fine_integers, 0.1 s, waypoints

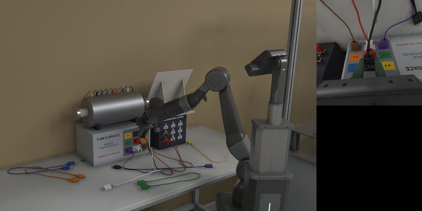R 397 504 147, 47 31 -83, -57 82 -1, 24. Base. Camera -1393 466 781, 97 -3 -25, -2 -100 1
39675,50442,14717,-7610,24430,2246,2415,0,0,0

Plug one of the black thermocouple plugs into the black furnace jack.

40289,51028,14717,-7566,24394,2271,5,42,46,0
